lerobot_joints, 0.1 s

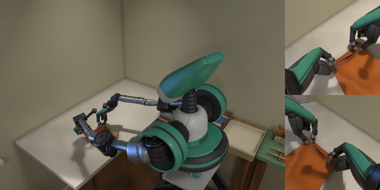R joints 65 9 -46 40 53 -58 10, 674 -69 36, -20 23 -95, 96 22 -15, 0, tips 16 41 123, 24 56 125, 6 55 124, -10 43 56, -22 42 51. L joints 74 8 -67 33 72 -52 12, 680 55 37, -20 -23 -95, -96 21 15, 0, tips 16 -40 124, 23 -55 126, 7 -56 125, -10 -42 57, -22 -42 52. Torso joints 273. Base. Camera -347 830 1072, 52 -68 -51, -80 -60 0
{"right_j1.pos": 65.3, "right_j2.pos": 8.6, "right_j3.pos": -46.0, "right_j4.pos": 39.8, "right_j5.pos": 52.8, "right_j6.pos": -58.0, "right_j7.pos": 10.4, "right_grip.pos": 0, "right_thumb_x.pos": 16.4, "right_thumb_y.pos": 41.0, "right_thumb_z.pos": 123.1, "right_index_x.pos": 23.8, "right_index_y.pos": 56.1, "right_index_z.pos": 125.2, "right_middle_x.pos": 5.8, "right_middle_y.pos": 55.3, "right_middle_z.pos": 124.4, "right_ring_x.pos": -9.8, "right_ring_y.pos": 43.2, "right_ring_z.pos": 56.0, "right_little_x.pos": -21.7, "right_little_y.pos": 41.7, "right_little_z.pos": 50.9, "left_j1.pos": 73.5, "left_j2.pos": 8.2, "left_j3.pos": -67.4, "left_j4.pos": 32.9, "left_j5.pos": 71.9, "left_j6.pos": -51.6, "left_j7.pos": 12.4, "left_grip.pos": 0, "left_thumb_x.pos": 15.8, "left_thumb_y.pos": -40.5, "left_thumb_z.pos": 124.3, "left_index_x.pos": 23.3, "left_index_y.pos": -54.7, "left_index_z.pos": 125.7, "left_middle_x.pos": 6.7, "left_middle_y.pos": -56.0, "left_middle_z.pos": 125.1, "left_ring_x.pos": -9.7, "left_ring_y.pos": -42.2, "left_ring_z.pos": 57.0, "left_little_x.pos": -21.5, "left_little_y.pos": -41.6, "left_little_z.pos": 51.7, "t1.pos": 273.4, "forward.pos": 0.0, "left.pos": 0.0, "turn_left.pos": 0.0}

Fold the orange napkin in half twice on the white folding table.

{"right_j1.pos": 64.5, "right_j2.pos": 9.4, "right_j3.pos": -46.1, "right_j4.pos": 41.8, "right_j5.pos": 52.5, "right_j6.pos": -58.3, "right_j7.pos": 11.3, "right_grip.pos": 0, "right_thumb_x.pos": 16.4, "right_thumb_y.pos": 52.7, "right_thumb_z.pos": 119.0, "right_index_x.pos": 22.5, "right_index_y.pos": 49.6, "right_index_z.pos": 122.9, "right_middle_x.pos": 5.5, "right_middle_y.pos": 49.4, "right_middle_z.pos": 121.6, "right_ring_x.pos": -9.9, "right_ring_y.pos": 43.3, "right_ring_z.pos": 55.8, "right_little_x.pos": -21.4, "right_little_y.pos": 41.7, "right_little_z.pos": 50.8, "left_j1.pos": 73.0, "left_j2.pos": 9.4, "left_j3.pos": -67.7, "left_j4.pos": 35.4, "left_j5.pos": 71.3, "left_j6.pos": -51.7, "left_j7.pos": 13.9, "left_grip.pos": 0, "left_thumb_x.pos": 16.1, "left_thumb_y.pos": -47.1, "left_thumb_z.pos": 122.0, "left_index_x.pos": 22.9, "left_index_y.pos": -51.7, "left_index_z.pos": 124.3, "left_middle_x.pos": 6.4, "left_middle_y.pos": -52.9, "left_middle_z.pos": 123.8, "left_ring_x.pos": -10.5, "left_ring_y.pos": -42.6, "left_ring_z.pos": 56.4, "left_little_x.pos": -21.9, "left_little_y.pos": -41.6, "left_little_z.pos": 51.8, "t1.pos": 273.4, "forward.pos": 1.4, "left.pos": 0.0, "turn_left.pos": 0.0}
